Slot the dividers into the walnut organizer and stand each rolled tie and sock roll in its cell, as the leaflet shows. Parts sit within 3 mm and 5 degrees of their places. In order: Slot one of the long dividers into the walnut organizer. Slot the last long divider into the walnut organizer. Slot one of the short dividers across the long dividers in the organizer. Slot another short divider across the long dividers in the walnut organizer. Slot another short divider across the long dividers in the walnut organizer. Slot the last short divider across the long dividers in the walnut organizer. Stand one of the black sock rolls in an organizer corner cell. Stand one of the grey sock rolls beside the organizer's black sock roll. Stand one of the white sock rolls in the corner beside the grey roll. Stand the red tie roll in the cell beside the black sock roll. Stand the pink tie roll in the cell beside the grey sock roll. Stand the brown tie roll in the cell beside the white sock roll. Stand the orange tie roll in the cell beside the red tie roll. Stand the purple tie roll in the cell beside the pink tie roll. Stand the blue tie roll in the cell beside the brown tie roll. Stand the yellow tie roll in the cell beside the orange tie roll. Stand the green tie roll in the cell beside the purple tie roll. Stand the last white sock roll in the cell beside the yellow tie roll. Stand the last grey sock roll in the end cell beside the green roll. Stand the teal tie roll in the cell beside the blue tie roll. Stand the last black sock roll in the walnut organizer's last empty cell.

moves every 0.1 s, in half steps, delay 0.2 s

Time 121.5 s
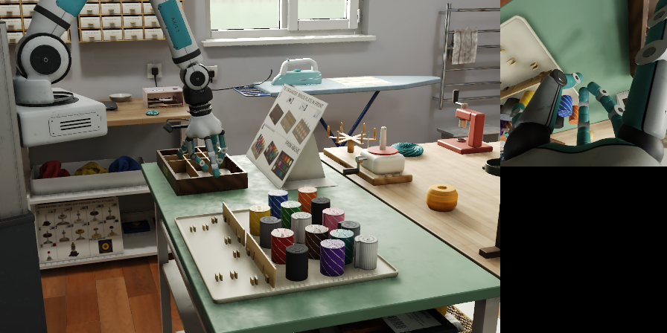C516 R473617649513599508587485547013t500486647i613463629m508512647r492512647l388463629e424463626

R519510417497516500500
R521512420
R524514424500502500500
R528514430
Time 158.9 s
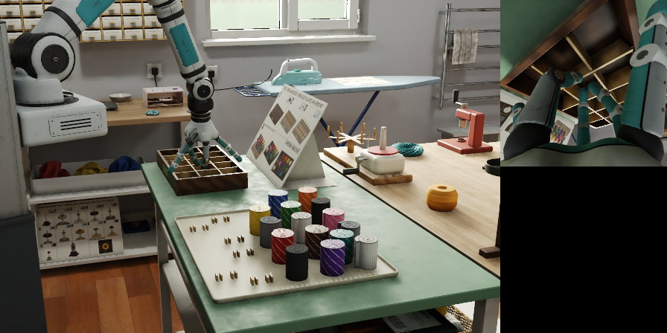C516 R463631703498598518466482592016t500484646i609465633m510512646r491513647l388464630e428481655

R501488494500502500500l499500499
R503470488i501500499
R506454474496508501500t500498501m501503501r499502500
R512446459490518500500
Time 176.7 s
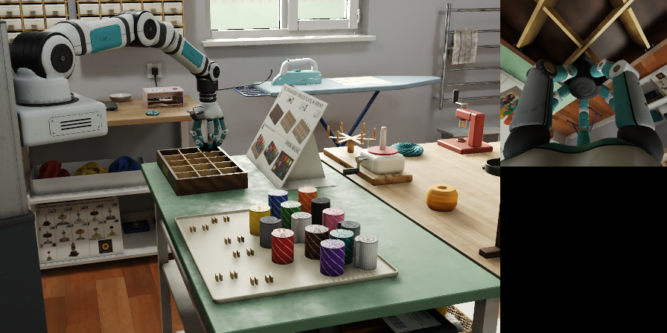C516 R464630768500600500484500599045t500470647i529491646m518525647r483525646l471491646e420526685

R499502498
R499500498
R499498496
hold
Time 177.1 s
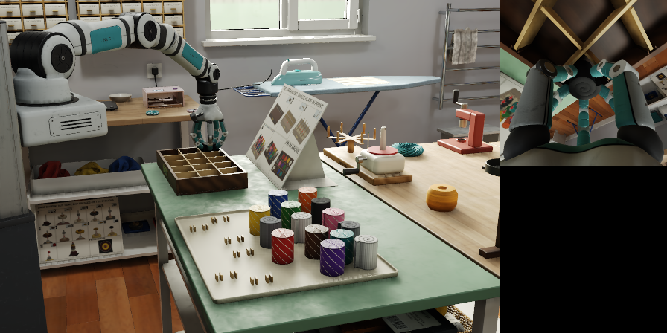C516 R464632768500600500484500599045t500470647i529491646m518525647r482525646l471491646e420527685

hold
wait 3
R499498498t500508497i490503496m493491496r506491496l510503496
Rt500502499i498501499m498498499r501498499l502501499
Rt500499500i501500500m500501500r500501500l499500500
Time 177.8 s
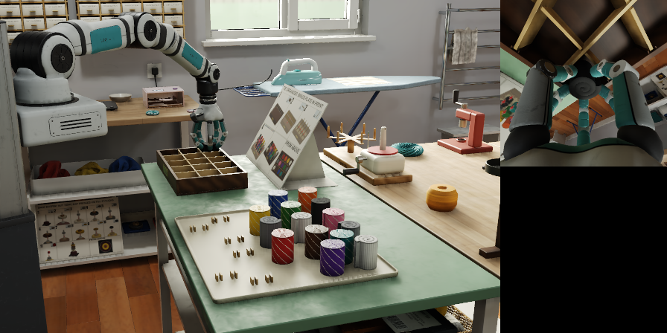C516 R464632768500600500484500599045t500470647i529491646m518525647r482525646l471490646e420527685

Rr500501500
Rm500501500
Rt500499500i501500500m501501500r500501500l499500500
Rt500496500i503499500m502503500r498503500l497499500
Rt500495500i504498500m503503500r497504500l496498500
Rt500497500m502502500r498502500l497499500
Ri501499500
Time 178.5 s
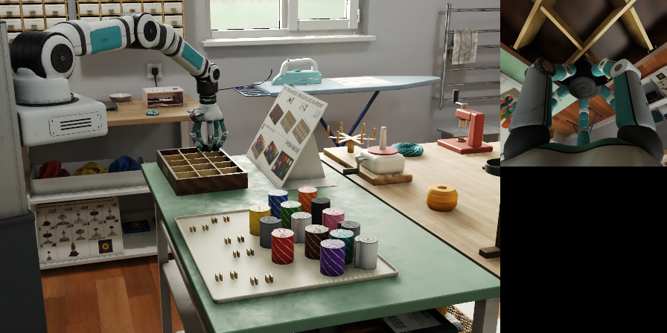C516 R464632768500600500484500599051t500467647i532490646m520527647r481527647l468490647e420527685

hold
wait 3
R500478497
R501456494
R504442478
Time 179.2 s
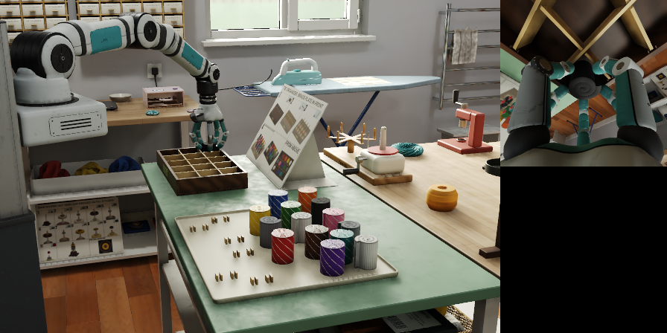C516 R464632768500600500484500599057t500463647i534489646m521529647r479529647l466489647e420527685

R507440455t500499500i501500500m501501500r499501500l499500500
R516450427500508500500t500497500i503499500m502502500r498502500l497499500
R523468402498518501500
R526484390498524501500
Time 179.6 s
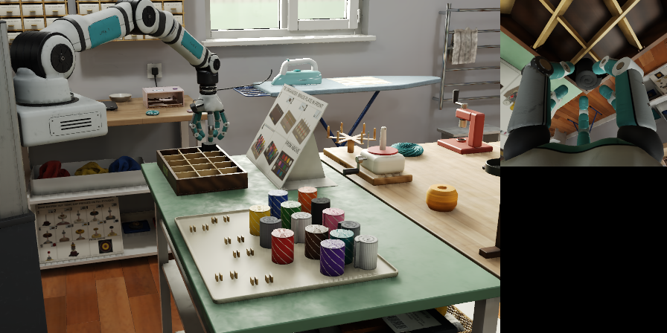C516 R465622764500600500484500599057t500463647i534489646m522530647r479530647l465489647e421514682

R525492388500524500500i501500500
R524494386500524500500
R525494388498526501500
R525494388498526501500
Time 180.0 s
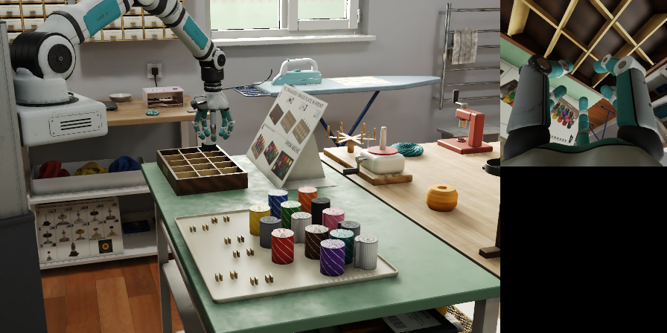C516 R471617742500600501500499600062t500461647i537488647m523531647r477531647l463488647e424496672

R527496387500526500500
R527496387500524500500
R525496388497524500500
R525496388497526500500
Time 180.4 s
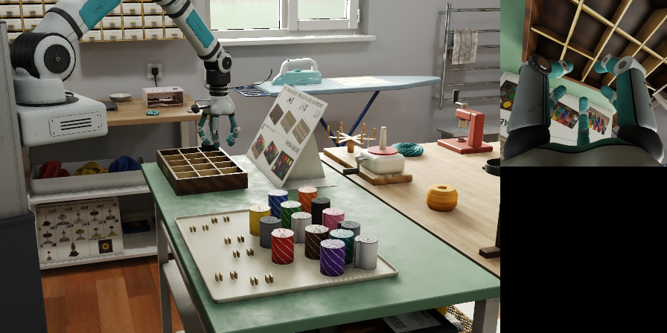C516 R477617718500600501519499598063t500461647i537488647m523531647r477531647l463488647e427485661

R526496385498526501500
R526498385500524500500
R525500388500524500500
R525500388498526501500
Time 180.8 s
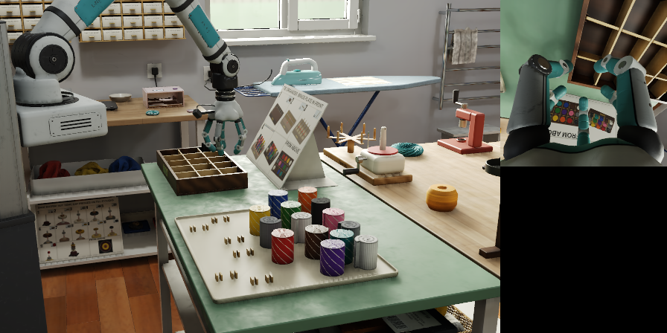C516 R483616694499600500538500593063t500461647i537488647m523531647r477531647l463488647e430478649

R527500387497526500500
R528498388499524498500
R526498390500524500500
R525500388500526500500
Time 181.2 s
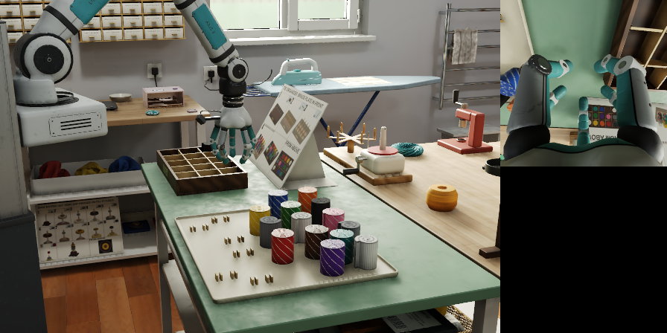C516 R489617669499600500555500584063t500461647i537488647m523531647r477531647l463488647e434474638

R525502388497526500500
R525502388497526500500
R525502388500524500500
R524502389500524500500
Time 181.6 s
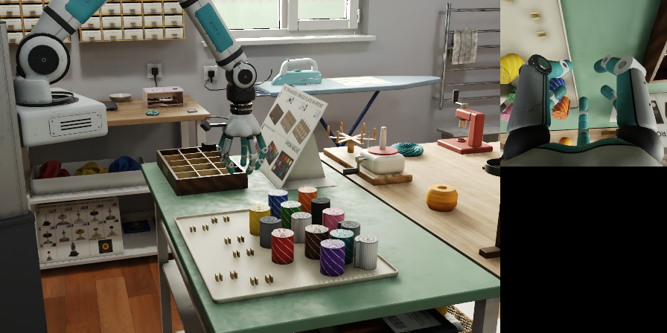C516 R495617646500600501569500572063t500461647i537488647m523531647r477531647l463488647e437473626

R525502391497526500500
R528500391497526500500
R526500390499524498500
R522502390499524498500
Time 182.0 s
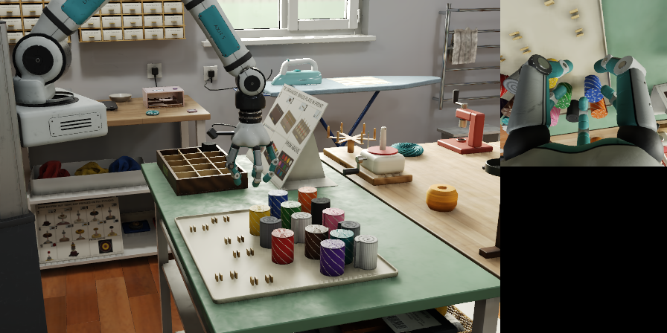C516 R501618622499600501582500557063t500461647i537488647m523531647r477531647l463488647e441474614

R522504393498524501500
R520506404498518501500
R517512418499510498500
R513518436
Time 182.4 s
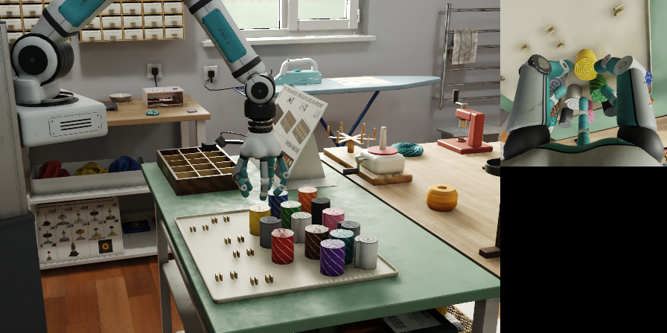C516 R507618598499600501591500541063t500461647i537488647m523531647r477531647l463488647e444477602

R509520454
R505512476
hold
hold
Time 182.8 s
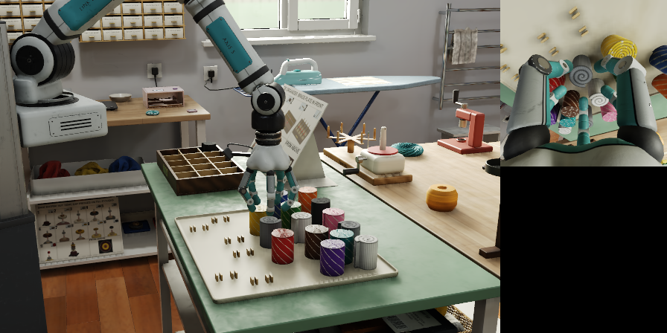C516 R511622584500600501593500537063t500461647i537488647m523531647r477531647l463488647e447481595

R496496501
R496498501
R498506504
R497514507
